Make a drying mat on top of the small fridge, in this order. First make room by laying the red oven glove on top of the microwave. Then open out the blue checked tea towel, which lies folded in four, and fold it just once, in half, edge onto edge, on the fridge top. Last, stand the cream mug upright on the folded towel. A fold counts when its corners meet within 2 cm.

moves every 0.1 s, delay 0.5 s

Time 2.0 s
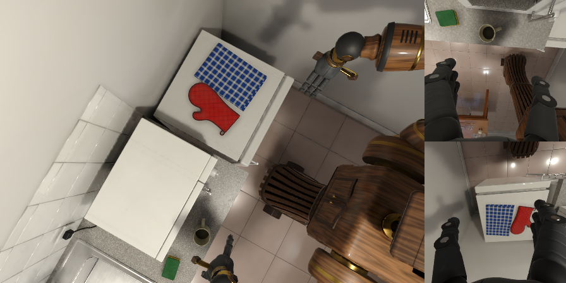C585 R597735334500600500452500413126t500425645i523574647m500574647r477574647e674648309 L507735172500600500548500587126t500576645i523426647m500426647r477426647e569648119

hold
R500497500 L500497500
R500491500e500491500 L500491500e500491500
R501483500e500483501 L500483500e499483499
R501477500e501478500 L501477499e500478500
R501474499e500477498 L501474499e502478501
R500475499e500478498 L501475500e502478501
R500478500e500480500 L500479500e501479500
R500481500e500481501 L500481500e499480500
R500481500e500480501 L500481500e500480500
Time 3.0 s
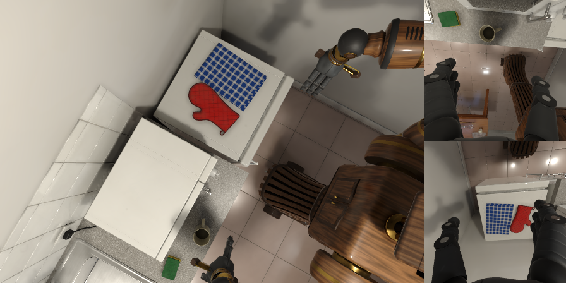C585 R597728334500600500452500413126t500425645i523574647m500574647r477574647e675641309 L507728172500600500548500587126t500576645i523426647m500426647r477426647e570641119

R500482500e500480501 L500482500e499480500
R500486500e499482503 L500486500e497482499
hold
hold
hold
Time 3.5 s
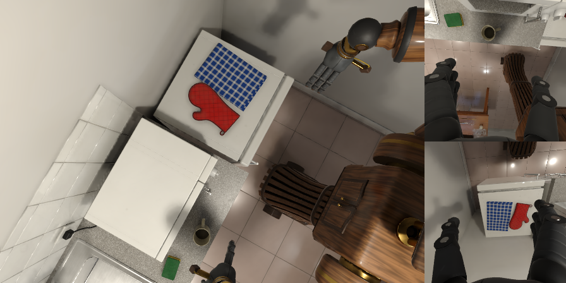C585 R597715334500600500452500412126t500425645i523574647m500574647r477574647e675629308 L507715172500600500548500587126t500576645i523426647m500426647r477426647e570629120

L500498500
hold
R500500500499500501500 L500499501501499500500
R493504504496500505500 L498499507509497499500
R485509509492501511500 L495499515517493497500
